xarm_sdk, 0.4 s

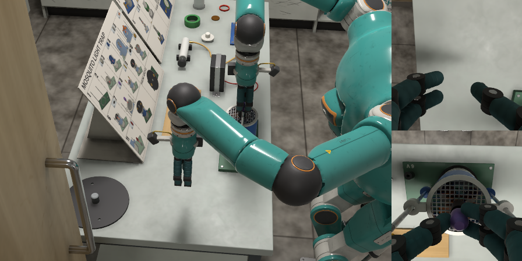R 402 23 181, 0 0 -100, -7 100 0, 9, tips 0 -13 144, 12 13 146, -12 13 146. L 534 259 154, 0 0 -100, -1 -100 0, 29, tips 0 24 146, 12 -22 147, -12 -22 146. Base. Camera 444 1130 1140, 5 -72 -69, -100 -8 1
right.set_servo_cartesian([401.5, 23.5, 180.9, -179.8, 0.2, -176.0])
right.set_gripper_position(59)
right.move_thumb(0.0, -13.2, 144.5)
right.move_index(11.5, 12.5, 145.7)
right.move_middle(-11.5, 12.7, 145.6)
left.set_servo_cartesian([534.4, 259.3, 153.9, 179.7, 0.0, -0.5])
left.set_gripper_position(197)
left.move_thumb(0.0, 24.0, 145.8)
left.move_index(11.5, -22.3, 146.7)
left.move_middle(-11.5, -22.3, 146.2)
base.move(0.0, 0.0, 0.0)

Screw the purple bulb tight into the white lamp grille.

right.set_servo_cartesian([401.3, 24.4, 179.7, -180.2, 0.0, -225.0])
right.set_gripper_position(0)
right.move_thumb(0.0, 2.4, 137.3)
right.move_index(11.5, 0.9, 141.3)
right.move_middle(-11.5, 1.2, 141.2)
left.set_servo_cartesian([534.8, 260.0, 153.2, 179.7, 0.0, -0.5])
left.set_gripper_position(193)
left.move_thumb(0.0, 24.0, 145.9)
left.move_index(11.5, -22.4, 146.8)
left.move_middle(-11.5, -22.9, 146.2)
